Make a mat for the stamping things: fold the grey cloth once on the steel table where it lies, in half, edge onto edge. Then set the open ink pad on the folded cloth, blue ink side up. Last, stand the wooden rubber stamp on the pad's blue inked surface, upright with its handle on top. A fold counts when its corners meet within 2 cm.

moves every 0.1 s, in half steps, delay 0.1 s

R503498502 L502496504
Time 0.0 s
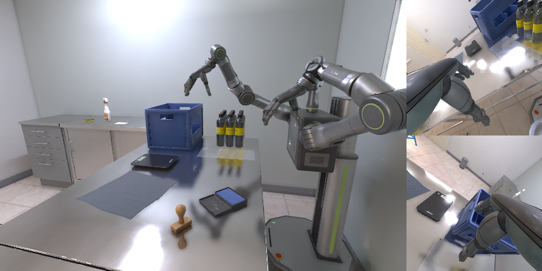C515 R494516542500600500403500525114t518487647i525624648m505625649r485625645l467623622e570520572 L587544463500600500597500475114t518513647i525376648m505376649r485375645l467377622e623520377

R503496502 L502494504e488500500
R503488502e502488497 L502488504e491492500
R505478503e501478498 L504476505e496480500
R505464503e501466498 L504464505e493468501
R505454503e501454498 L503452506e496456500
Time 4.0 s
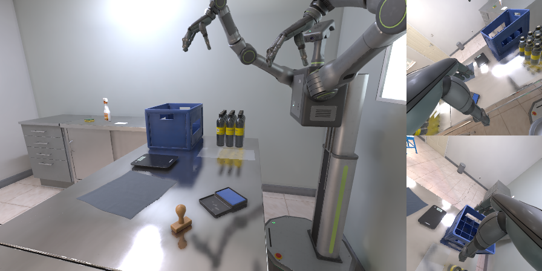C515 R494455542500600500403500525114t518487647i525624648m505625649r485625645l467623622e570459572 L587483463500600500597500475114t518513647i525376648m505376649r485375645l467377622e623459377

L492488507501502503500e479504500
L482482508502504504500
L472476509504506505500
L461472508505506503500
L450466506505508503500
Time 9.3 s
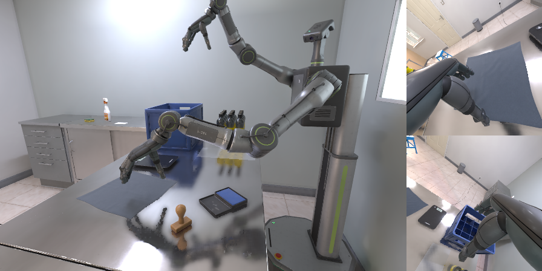C515 R494454541500600500403500525114t518487647i525624648m505625649r485625645l467623622e570459572 L443588427500600500600500505114t518513647i525376648m505375649r485375645l467377622e552552422

hold
L498508503499500502500
L492522507
L484540512
L480550514501500503500
L482552515
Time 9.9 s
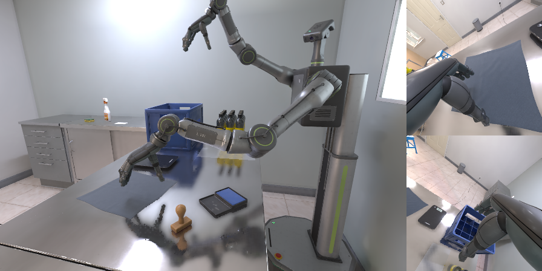C515 R494454542500600500403500525114t518487647i525624648m505625649r485625645l467623622e570459572 L441593428500600500600500505114t518513647i525376648m505375649r485375645l467377622e551553425

L486550513
L493540508498500503500
L498532503
L502524504
L503518502
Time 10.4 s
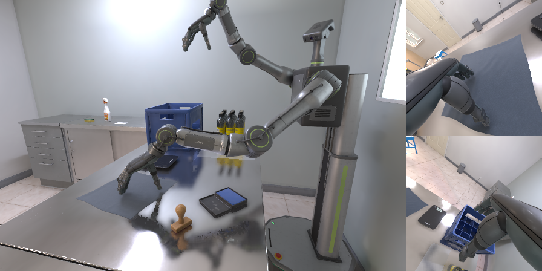C515 R494454541500600500403500525114t518487647i525624648m505625649r485625645l467623622e570459572 L438602429499600500600501505114t518513647i525376648m505375649r485375645l467377622e550555429

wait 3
L503500502
L503502502
L503504502
hold
hold
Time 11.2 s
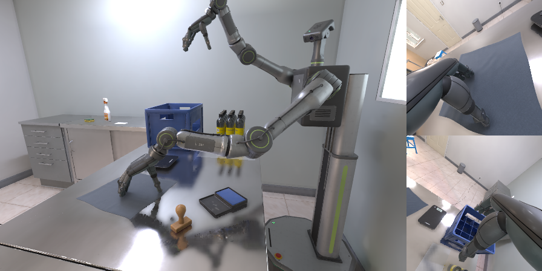C515 R494454542500600500403500525114t518487647i525624648m505625649r485625645l467623622e570459572 L438604430498600500600502505114t518513647i525376648m505375649r485375645l467377622e550556429

L512504502500496500500
L523502504500492500500
L540500507500486500500
L555500508500480500500
L568500511500474500500t501500500
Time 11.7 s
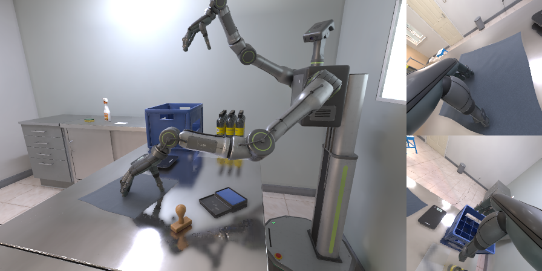C515 R494454542500600500403500525114t518487647i525624648m505625649r485625645l467623622e570459572 L442604430498600499599502511114t517513647i525376648m505375649r485375645l467377622e554560427

L576500511500470500500
L582500514500468500500
L583500515500468500500
L580500513500470500500
L574500512501472498500
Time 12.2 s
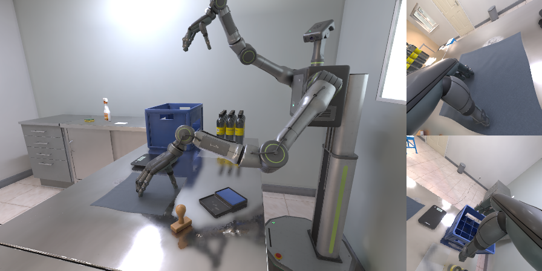C515 R494454542500600500403500525114t518487647i525624648m505625649r485625645l467623622e570459572 L457604432498600499595502531114t518513647i525376648m505375649r485375645l467377622e565570422

L563500510501476498500
L550500510501482498500
L531500506500488500500
hold
L508500502
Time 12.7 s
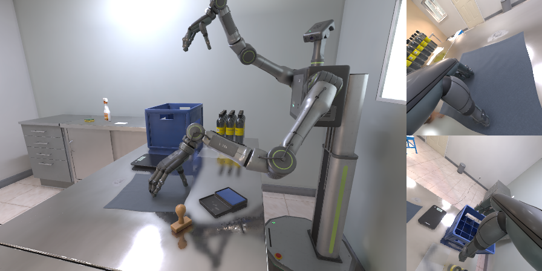C515 R494454542500600500403500525114t518487647i525624648m505625649r485625645l467623622e570459572 L466604434498600499590502543114t518513647i525376648m505375649r485375645l467377622e570574421

Lt501499500
hold
hold
L503496502t500492502i500503501m500504500r500503500l500502501
L503492502t500489502i500507501m500507500r500507500l500505503
L503484502t499486501i500510500m500510500r500510500l500507504
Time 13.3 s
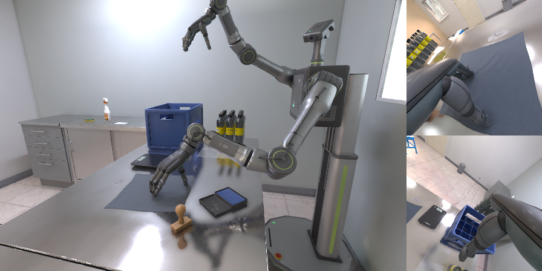C515 R494454542500600500403500525114t518487647i525624648m505625649r485625645l467623622e570459572 L466604434498600499590502543114t518510647i525377649m505377649r485377645l467378623e570574421

L503478499t500487500i500510500m500511500r500511500l500506503
L498472495500502500500t500490499i500509499m500511500r500511500l501507503
L494470487501504498500t500491500i500510500m500511500r500511500l501507503
L485468471501510498500t500492500i500511500m500511500r500510500l500508502
L476470457501516498500t500493500i500511500m500511500r500510500l500508501
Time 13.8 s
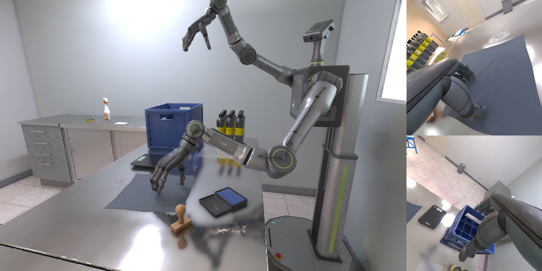C515 R494454541500600500403500525114t518487647i525624648m505625649r485625645l467623622e570459572 L465600432499600500591501542080t518492648i525395649m505394649r485394645l468391629e569570418

L467474440501526498500i500505500m500505500r500505500
L463480431501534498500t500496500i500505500m500505500r500505500l500505500
L460486424500540500500t499500500i500501500m499500500r500504500l500504500
L458490423501542503500t500487499i500508499m500504499
L459496422500540504500t500499500i500501500m500501500r500501500
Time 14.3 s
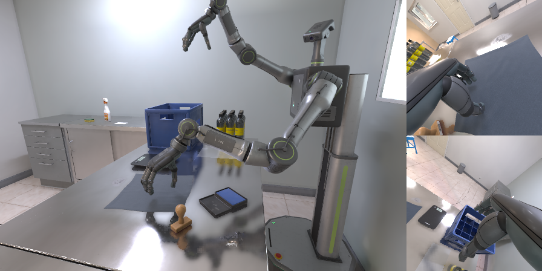C515 R494454541500600500403500525114t518487647i525624648m505625649r485625645l467623622e570459572 L458596420501600500597499522065t518486648i525404649m505403649r485404645l468401630e566560411

L458500423502538505500t500496500i500502500m500502500
L461502427501536507500t500504501i500498501m500501501
L463506431499534506500
L471506442499528506500t500502500i500499500
L479506456499520506500r500501500
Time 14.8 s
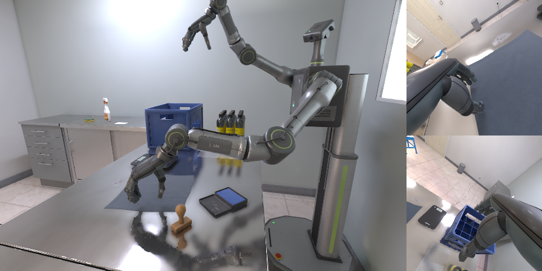C515 R494454541500600500403500525114t518487647i525624648m505625649r485625645l467623622e570459572 L449597406499600501600501497060t518483648i525406649m505405649r485404645l468402630e559550411

L490502473500512504500
hold
hold
hold
hold
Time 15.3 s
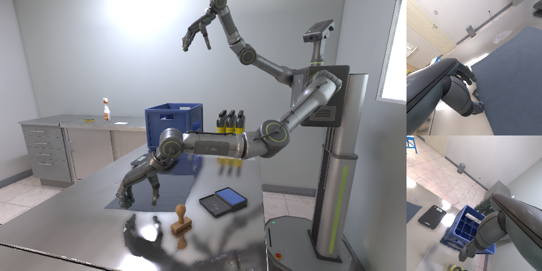C515 R494454541500600500403500525114t518487647i525624648m505625649r485625645l467623622e570459572 L447598401497600501599503489060t518483648i525405649m505405649r485405645l468402630e557547411

hold
L503504502
L503514502
L505522503
L505524503
L505522503
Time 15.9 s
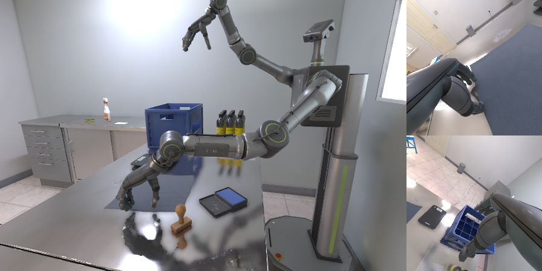C515 R494454542500600500403500525114t518487647i525624648m505625649r485625645l467623622e570459572 L447601401497600501599503489060t518483648i525405649m505405649r485405645l468402630e557548412

L503518502
hold
hold
hold
hold
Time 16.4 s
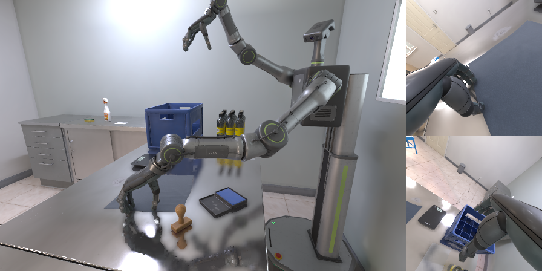C515 R495454542500600500403500525114t518487647i525624648m505625649r485625645l467623622e570459572 L447603401498600501599502489061t518484648i525405649m505405649r485405645l468402630e556548413

hold
hold
Lt500498500i500502500m500502500r500502500l500502500
Lt500495500i500505500m500505500r500505500l500505500
Lm500505500r500505500l500506500
Lt500495500i500505500m500505500r500505500l500506500
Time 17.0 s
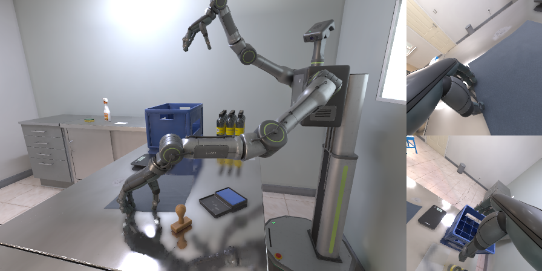C515 R495454542500600500403500525114t518487647i525624648m505625649r485625645l467623622e570459572 L447603401498600500599502489055t518482648i525409649m505409649r485409645l468406630e556548413

Lt500495500i500505500m500505500r500505500l500505500
Li500505500m500505500r500505500l500505500
Lt500495500i500505500m500505500r500505500l500505500
Li500505500m500505500r500505500l500505500
Lt500495500i500505500m500505500r500505500l500505500
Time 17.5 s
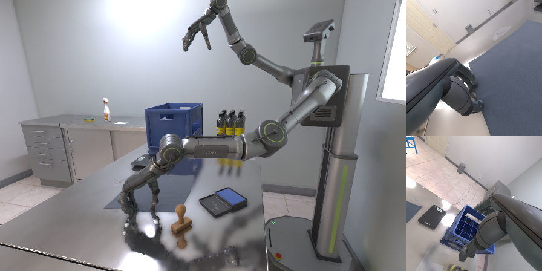C515 R495454542500600500403500525114t518487647i525624648m505625649r485625645l467623622e570459572 L447603401498600500599502489044t517479648i525417649m505417649r485417645l468414630e556548413

Lt500495500i500505500m500505500r500505500l500505500
Li500505500m500505500r500505500l500505500
Lt501495500i500505500m500505500r500505500l500505500
Lt501495500i500505500m500505500r500505500l500505500
Li500505500m500506500r500505500l500505500
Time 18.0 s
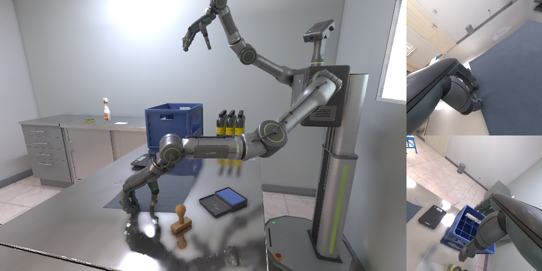C515 R495454542500600500403500525114t518487647i525624648m505625649r485625645l467623622e570459572 L447603401498600500599502489031t518474648i525425649m505425649r485424645l467422630e556548413

Lt500495500i500505500m500506500r500505500l500505500
Lt500495501i500505500m500506500r500505500l500505500
Lt500495501i500505500m500506500r500505500l500505500
Lt500494500i500505500m500506500r500505500l500505500
Lt500492500i500505500m500506500r500505500l500505500
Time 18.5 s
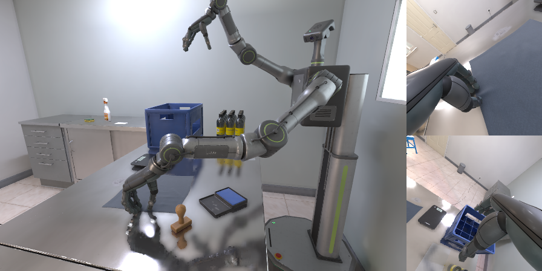C515 R495454542500600500403500525114t518487647i525624648m505625649r485625645l467623622e570459572 L447603401498600500599502489017t517468648i525432649m505434650r485432645l467430630e556548413

Lt500492500i500506500m500506500r500505500l500505500
Lt500494500i500506500m500506500r500505500l500505500
Lt501493500i500506500m500505500r500505500l500505500
Lt501493500i500506499r500505500l500505500
Lt501494500r500504500
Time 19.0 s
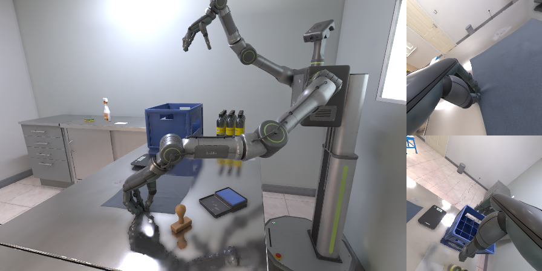C515 R495454542500600500403500525114t518487647i525624648m505625649r485625645l467623622e570459572 L446603401497600500599503489000t518457648i525441649m505442650r485440645l467438630e556548413

Lt500494500m500501499
Lt500494500
Lt500493500
Lt500492500
Lt501490497i500505498m500502499
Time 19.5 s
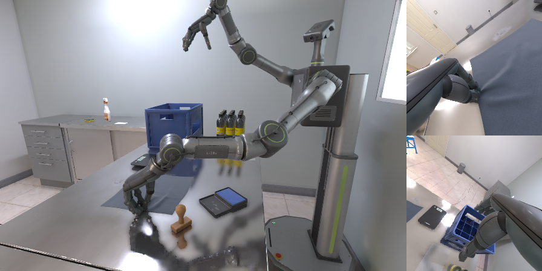C515 R495454542500600500403500525114t518487647i525624648m505625649r485625645l467623622e570459572 L446603401497600501599503489000t517452650i525440649m505442649r485442645l467440630e556548413

L506508501t503476490i498514495m501506497
Lt505463481i497521490m501510494
Lt506461479i497523489m501511494
hold
hold
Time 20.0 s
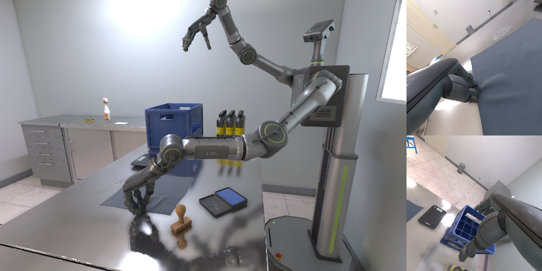C515 R494454542500600500403500525114t518487647i525624648m505625649r485625645l467623622e570459572 L447603401497600501599503489000t516446647i526440649m503443649r485442645l467440630e557548413

Lt507465481
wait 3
L505502503
L505492507501500498500
L506480515504500498500
L507460525507500495500
L507442536507500495500
L509432549509500496500
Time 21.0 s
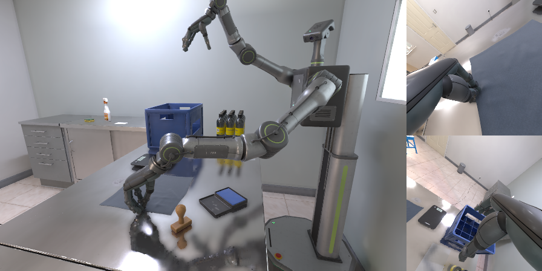C515 R494455541500600500403500525114t518487647i525624648m505625649r485625645l467623622e570459572 L447601403499600503599502489000t516446647i526440650m503443649r485442645l467440630e557548412

L509432558509500496500
L507434564509502496500
L508438567508502498500
L509440569510502499500
L508442571
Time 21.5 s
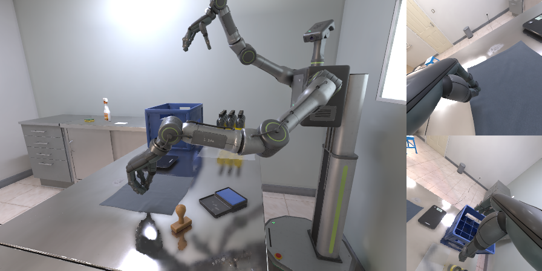C515 R494454542500600500403500525114t518487647i525624648m505625649r485625645l467623622e570459572 L448588415501600508599500489000t516446647i526440650m503443649r485442645l467440630e557547412

L509446569t502503501i499499500m501497500r500496500l500496500
L509452569497500501500t501504500i500498500m501496500
L510464568486500501500t501504500
L510478568474502501500t501499499i500501499m500499500
L509488565464502503500t501496499i500502499
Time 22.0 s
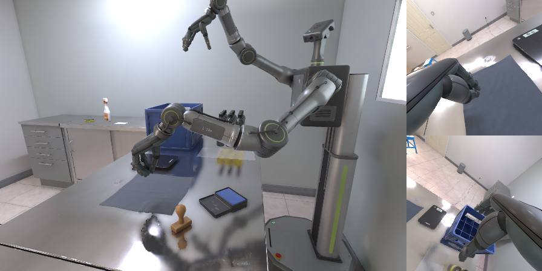C515 R494454541500600500403500525114t518487647i525624648m505625649r485625645l467623622e570459572 L449579428501600507599500489000t516451647i526438650m504439649r485439645l467436630e556549414

L508494562459500504500m500501500
L508498562455500507500
L509500560453500506500
L509500560453500506500
L509500558456500505500
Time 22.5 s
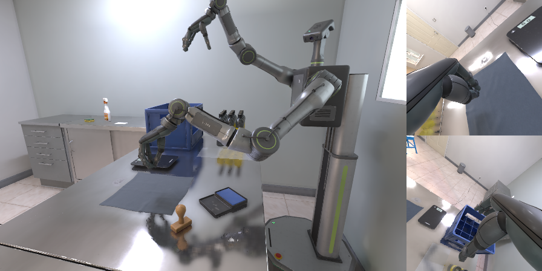C515 R494454542500600500403500525114t518487647i525624648m505625649r485625645l467623622e570459572 L450579439497598478599500488000t516449647i526438649m504439649r485438645l467436630e553558427

L509500549461500503500
L508500539469500503500
L507500525i499503499
hold
L504498505496500500500
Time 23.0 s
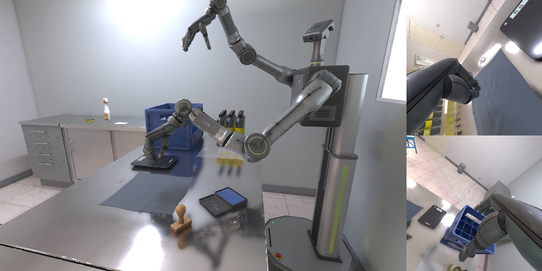C515 R494454542500600500403500525114t518487647i525624648m505625649r485625645l467623622e570459572 L451579445495590458599500489000t516449647i526438649m504439649r485438645l467436630e552565438

hold
hold
hold
L499500493503500499500t501497499i500502500
L497504480507502499500t501506501i501493502m500493501r499492501l499492501
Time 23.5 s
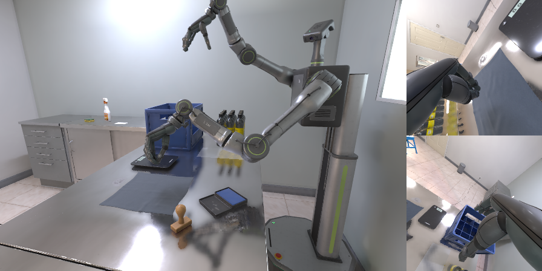C515 R494454542500600500403500525114t518487647i525624648m505625649r485625645l467623622e570459572 L451580446495590457599500488000t516449647i526438650m504439649r485438645l467436630e552565439

L494510462512502500500t501523502i501481502m499480502r499479501l498481502
L494516450518504501500t501533500i501468501m500470501r500474500l500470500
L490520441521504500500t500528499i499476499m501478499r501475499
L488522436523506499500i499484498m501486498l502486499
L487524433523506499500i499495498m501493499l501494499
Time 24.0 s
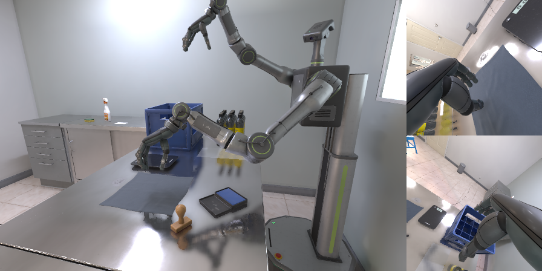C515 R494454541500600500403500525114t518487647i525624648m505625649r485625645l467623622e570459572 L449584437495594467599500486056t517482648i526408650m505410649r485407645l466405630e554561429

L488524431523504499500t501501501
L488524431523504499500t501500501
L488522431525504500500
L489522434525504500500
L490522437523504499500
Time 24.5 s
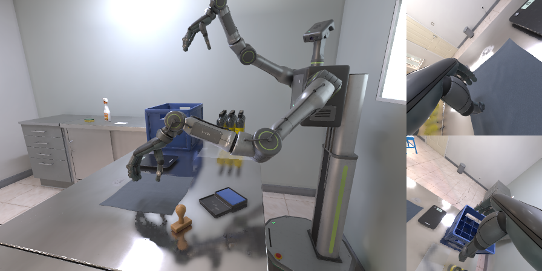C515 R494454542500600500403500525114t518487647i525624648m505625649r485625645l467623622e570459572 L446589424496598483598501483060t518483648i525405649m505405649r485405645l467402630e556555419

L490524441521504500500
L491522447518502501500
L492524454516502500500
L493524459514502499500
L495524465512502500500
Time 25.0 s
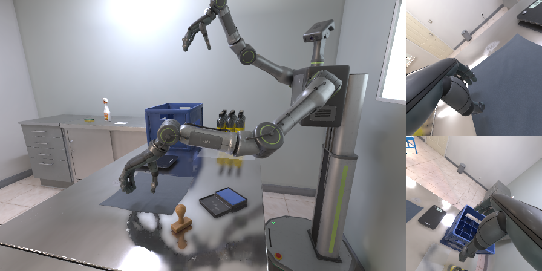C515 R494454541500600500403500525114t518487647i525624648m505625649r485625645l467623622e570459572 L443595414497600496598502480060t518483648i525405649m505405649r485405645l467402630e554549417

L496524470509502500500
L498524478
L501522487504500500500
L503524495
L504522500
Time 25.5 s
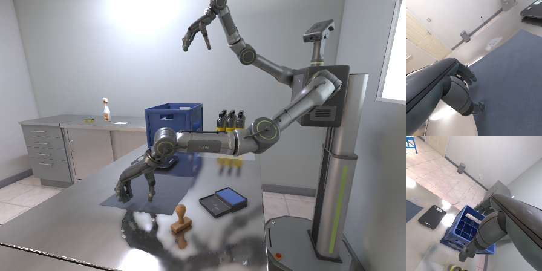C515 R494454541500600500403500525114t518487647i525624648m505625649r485625645l467623622e570459572 L442600409497600501598503480060t518483648i525405649m505405649r485405645l467402630e551546418

L503516502
L505512503
hold
hold
L506502501
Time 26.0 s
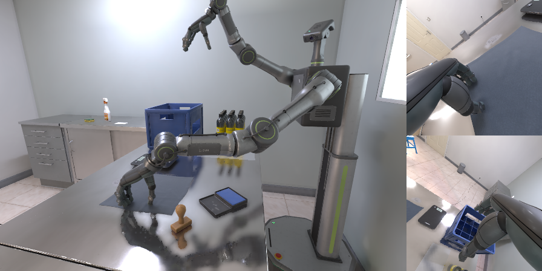C515 R494454542500600500403500525114t518487647i525624648m505625649r485625645l467623622e570459572 L442603409497600501598503480060t518483648i525405649m505405649r485405645l467402630e551546419

hold
Lt500500499
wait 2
L509500500498498499500
L515500502499494497500
L524500502499490497500t500499501
L534498501499484497500
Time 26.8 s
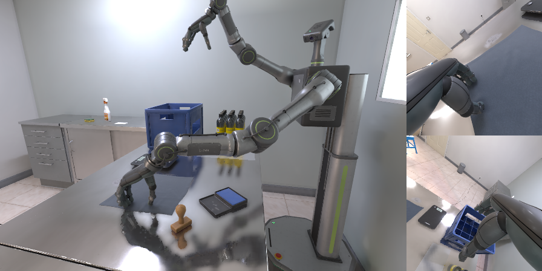C515 R494454542500600500403500525114t518487647i525624648m505625649r485625645l467623622e570459572 L442603409499600500598502482060t518483647i525405649m505405649r485405645l467402630e552547419

L543498501499480497500
L546500501500478500500
L540500502500480500500t501501500
L534500501500484500500
Lt501502500
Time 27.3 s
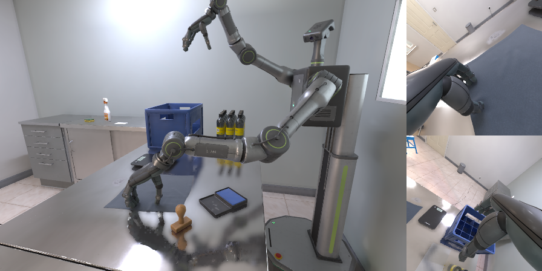C515 R494454541500600500403500525114t518487647i525624648m505625649r485625645l467623622e570459572 L449603409499600500600501494059t518482648i525405649m505405649r485405645l467402630e561555412

hold
Lt500502500
hold
hold
L506494501
L505488498500502500500
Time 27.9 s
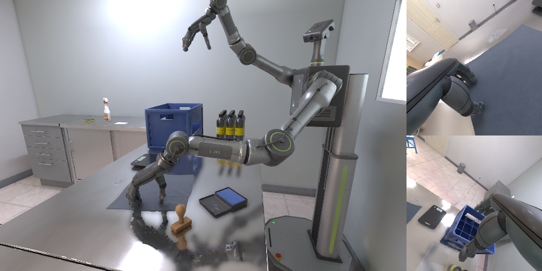C515 R494454542500600500403500525114t518487647i525624648m505625649r485625645l467623622e570459572 L451603409499600500600501497060t518483648i525405649m505405649r485405645l467402630e562555411

L501484494500508500500
L498480487500514500500
L496482479500522500500t500499500
L494486474500526500500
L494494474500528500500
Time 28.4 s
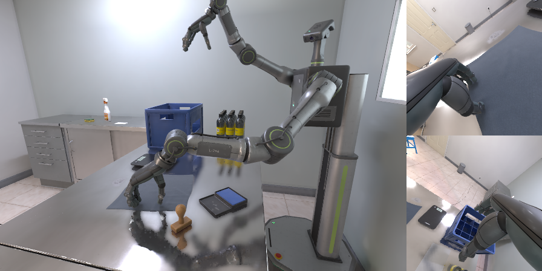C515 R494454541500600500403500525114t518487647i525624648m505625649r485625645l467623622e570459572 L450601406500600500599500487060t518483648i525405649m505405649r485405645l467402630e560551411

L497502477500524500500
L497506485502518501500
L500510491
L502510497
L504510500499502502500
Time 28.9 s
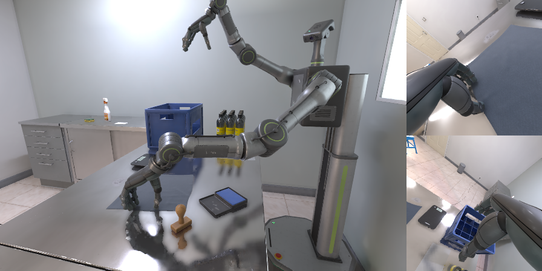C515 R494454542500600500403500525114t518487647i525624648m505625649r485625645l467623622e570459572 L449603403500600501597500475060t518483648i525405649m505405649r485405645l467402630e556547413

hold
hold
hold
hold
Lt500497500i500504500m500503500r500504500l500504500
Lt500495500i500505500m500505500r500505500l500506500
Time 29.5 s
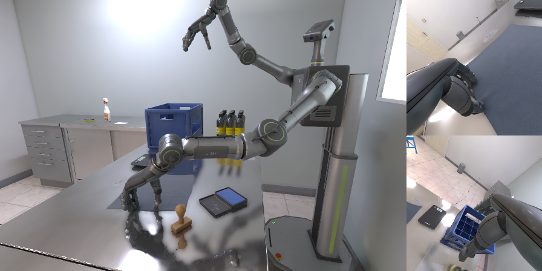C515 R494454542500600500403500525114t518487647i525624648m505625649r485625645l467623622e570459572 L449603403499600500597501475059t518483648i525406649m505406649r485406645l467403630e556547413

Li500505500r500505500
Lt500495500i500505500m500505500r500505500l500506500
Lt500496500i500505500m500505500r500505500l500506500
Lt500496500i500505500m500505500r500505500l500506500
Lt500496500i500505500m500505500r500505500l500506500
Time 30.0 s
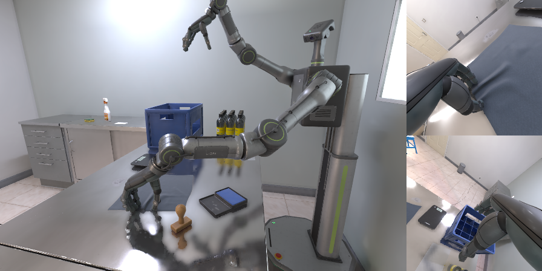C515 R494454542500600500403500525114t518487647i525624648m505625649r485625645l467623622e570459572 L449603402499600500597501475046t518478648i525414649m505414649r486414645l467413630e556547413

Lt500495500i500505500m500505500r500505500l500505500
Lt500495500i500505500m500505500r500505500l500505500
Lt500495500i500505500m500505500r500505500l501505500
Lt500495500i500505500m500505500r500505500l501505500
Lt500495500i500505500m500505500r500505500l500505500
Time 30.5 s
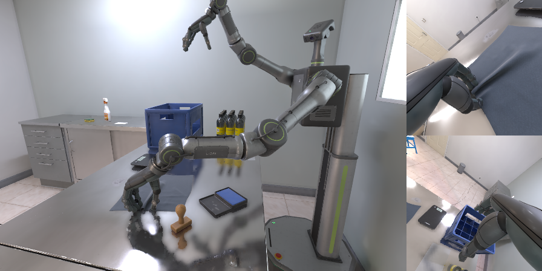C515 R494454542500600500403500525114t518487647i525624648m505625649r485625645l467623622e570459572 L449603402499600500597501475033t518473648i525421649m505422649r486422645l467421630e556547413

Lt500494500i500506500m500505500r500505500l500505500
Lt500494500i500506500m500505500r500505500l500505500
Lt500494500i500506500m500505500r500505500l500505500
Lt500494500i500506500m500505500r500506500l500505500
Lt501493500i500506500m500505500r500506500l500505500
